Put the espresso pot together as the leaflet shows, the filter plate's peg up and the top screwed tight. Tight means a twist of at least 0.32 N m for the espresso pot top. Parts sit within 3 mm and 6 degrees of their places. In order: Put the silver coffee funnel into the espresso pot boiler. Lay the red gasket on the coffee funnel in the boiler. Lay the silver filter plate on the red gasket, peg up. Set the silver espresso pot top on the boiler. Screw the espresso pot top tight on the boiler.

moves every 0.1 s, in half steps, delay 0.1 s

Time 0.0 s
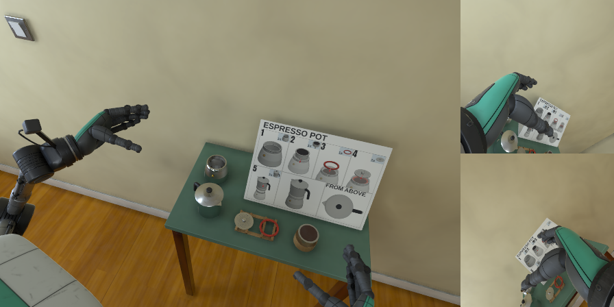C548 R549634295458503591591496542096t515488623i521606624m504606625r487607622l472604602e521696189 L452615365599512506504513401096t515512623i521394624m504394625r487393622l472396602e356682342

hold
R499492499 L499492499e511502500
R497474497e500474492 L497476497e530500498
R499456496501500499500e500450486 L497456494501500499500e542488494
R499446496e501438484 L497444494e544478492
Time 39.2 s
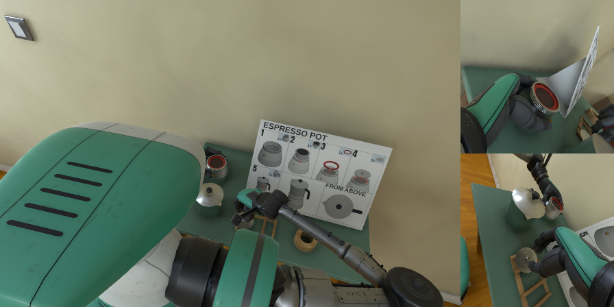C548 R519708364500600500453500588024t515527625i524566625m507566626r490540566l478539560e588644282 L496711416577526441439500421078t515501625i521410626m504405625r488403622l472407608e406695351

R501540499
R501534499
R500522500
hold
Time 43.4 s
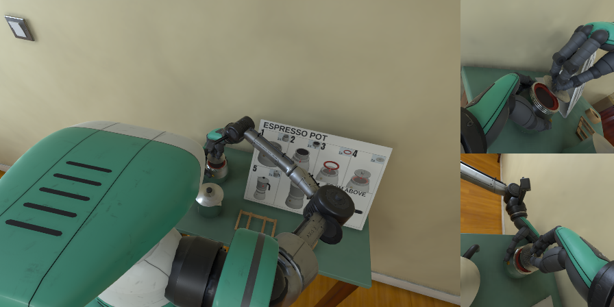C548 R494692415501600500437500578004t515536625i524555625m507556626r490541560l478541554e565649333 L496711416577526441439501421078t516501625i521410626m504405625r487403622l472407608e406695351

hold
R501508499501500499500
R503516497503500494500
R501522496
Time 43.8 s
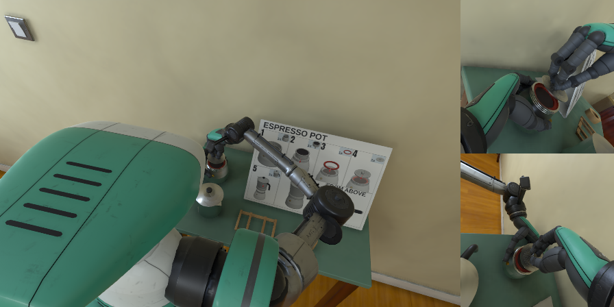C548 R494692416501600501437500578004t515536625i524555625m507556626r490541560l478541554e565649333 L496711416577526441439501421078t515501625i521410626m504405625r487403622l472407608e406695351

R501520499
R500514500 Li500510501r501505501
hold
hold
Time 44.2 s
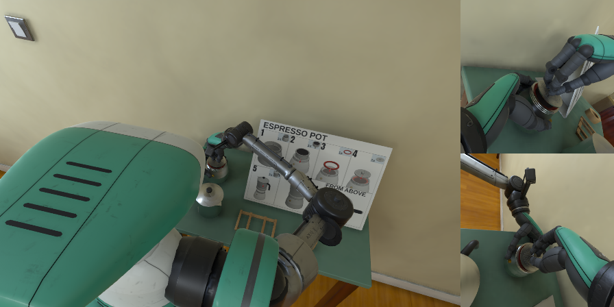C548 R495696415503600502437501578004t515536625i524555625m507556626r490541560l478541554e565651333 L496711416577526441439501421078t515501625i521410626m504405625r487403622l472407608e406695351

R500500500 Lt498476500i500510500r500504500
hold
R500504500
R500510500
R500516500
R500516500
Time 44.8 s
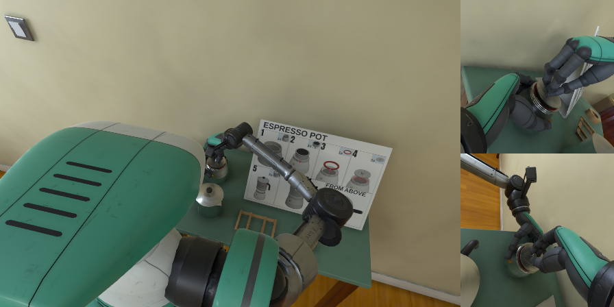C548 R494697415503600502437501578004t515536625i524555625m507556626r490541560l478541554e565651333 L496711416577526441439501421078t515501625i521410626m504405625r488403622l472407608e406695351

R500512500t500503499i500499500m500497499
R500506500t500501500i500499500m500499500
Rt500499500i500501500m500501500
Rt500498500i500502500m500502500
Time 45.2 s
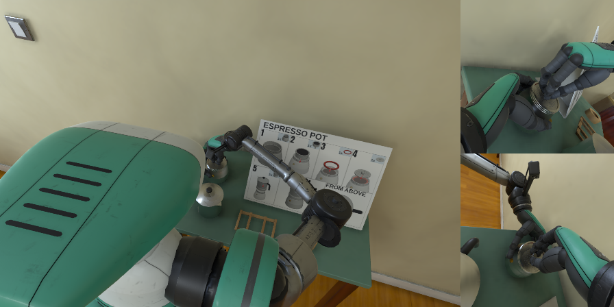C548 R494700415503600502437501578006t515535625i524556625m507557626r490541560l478541554e564652333 L496711416577526441439501421078t515501625i521410626m504405625r487403622l472407608e406695351

Rt500498500i500503500m500503500
Rt500497500i500503500m500503500
Rt500491500i500508500m500509499r500500502l500500502
Rt500488499i500509500r500498503l501498503
Rt500489499i500508500r500498503l500498503
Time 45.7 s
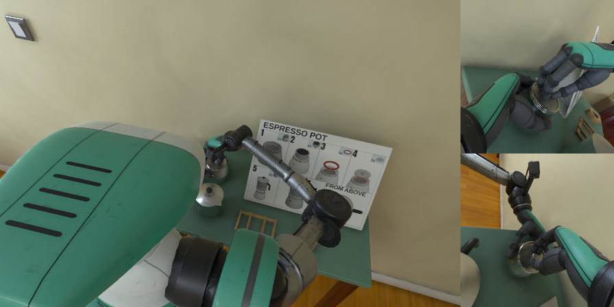C548 R494700415503600502437501578017t515530625i524562625m507564625r490541561l478541555e564652333 L496711416577526441439501421078t515501625i521410626m504405625r487403622l472407608e406695351

Ri499506500r500499503l501499503
Rt500501500l500500502
Rt500503501i500503501m499500500r500500502 Lr501505501l501500500
Rr500500502l500500502
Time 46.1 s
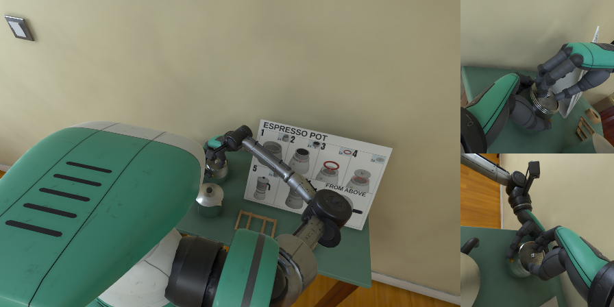C548 R494700415503600502437501578029t515523624i523568625m507568625r490540564l479539558e564652333 L496711416577526441439501421078t515501625i521410626m504405625r487403622l472407608e406695351

Rt500502500
Rr500501501 Lr500504500l500501501
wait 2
R499486501
R500472500500498500500t500497500i500505500m500503500
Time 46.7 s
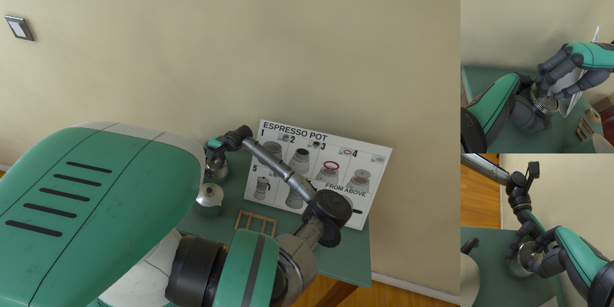C548 R494700415503600502437501578027t515526624i524568625m506568625r490540566l479539560e565652333 L496711416577526441439501421078t515501625i521410626m504405625r488403622l472407608e406695351

R498456493501492501500t500496500m500504500
R498454482503484500500t500497500i500501500m500503500
R495454465504476501500t500495500i500503500m500505500
R492460451504468501500t500497500i500502500m500503500e526484478
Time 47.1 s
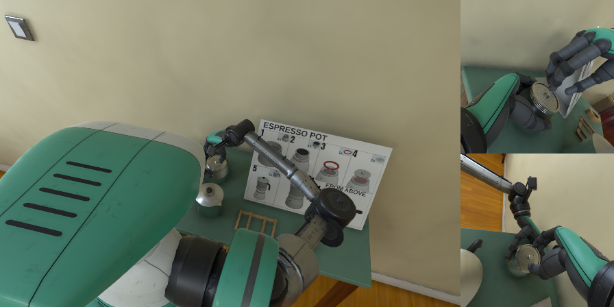C548 R494692413503600504431499573034t515523624i524572626m506571625r490540566l479539560e566650332 L496711416577526441439501421078t515501625i521410626m504405625r488403621l472407608e406695351

R493472444504464501500t500493500i500507500m500507500
R492478445503462500500t500498500i500502500m500502500
R492486445500462500500t500493500i500506500m500506500
R490490444497462500500t500498500i500501500m500502500
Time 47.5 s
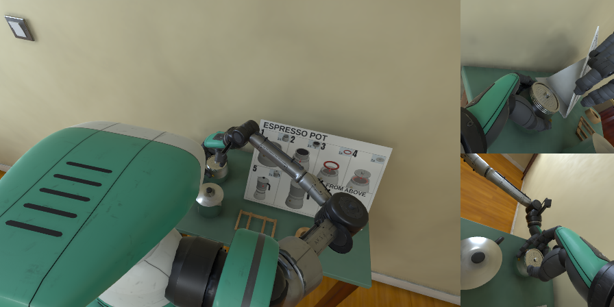C548 R492686402501600507416497554045t515517624i524577626m506577625r490540566l479539560e571648328 L496711416577526441439501421078t515501625i521410626m504405625r488403621l472407608e406695351

R492494442497462500500t500493500i500507500m500507500
R492496442496462499500t500498500i500502500m500502500
R492498442493462499500t500493500i500506500m500506500
R490504441490464499500t500498500i500501500m500501500
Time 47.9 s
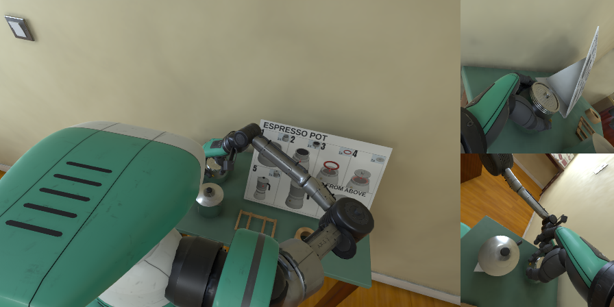C548 R491685391500600506405498530055t515512624i524582626m506582625r490540566l479539560e573648325 L496711416577526441439501421078t515501625i521410626m504405625r488403621l472407608e406695351

R490510444492468500500t500493500i500507500m500506500
R490514446493474499500t500498500i500502500m500502500e504502493
R494518463496482499500t500493500i500507500m500507500
R498520482t500489500i500510500m500511500
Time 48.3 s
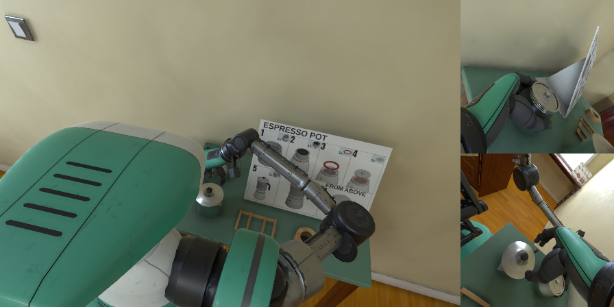C548 R489687380500600501401500510066t515506624i524587626m506587625r490540566l479539560e574650323 L496711416577526441439501421078t515501625i521410626m504405625r488403621l472407608e406695351

R500516494497498500500t500487500i500512500m500515500
Rt500486499i500513499m500514500
hold
hold
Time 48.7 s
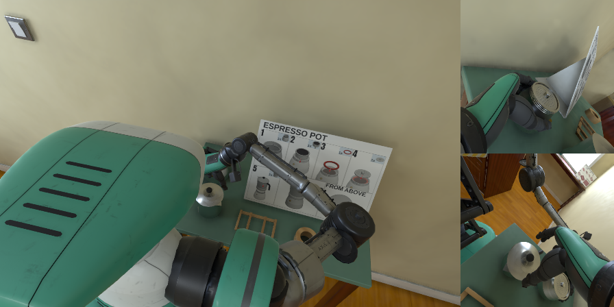C548 R489689378500600500400500508096t515490624i524603625m506604626r490540566l479539560e574650323 L496711416577526441439501421078t515501625i521410626m504405625r488403621l472407608e406695351

hold
R503512494i500501500
R505528491
R505542491 Lr500505501l501501501
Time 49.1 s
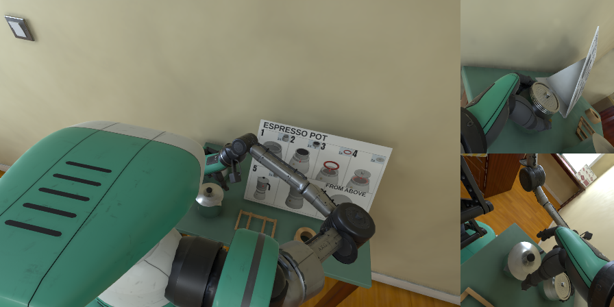C548 R489691377500600500400500508096t515488623i524606624m506606625r490540566l479539560e574651322 L496711416577526441439501421078t515501625i521410626m504405625r488403621l472407608e406695351

R503544497
R500542500
R500534500
R499520499
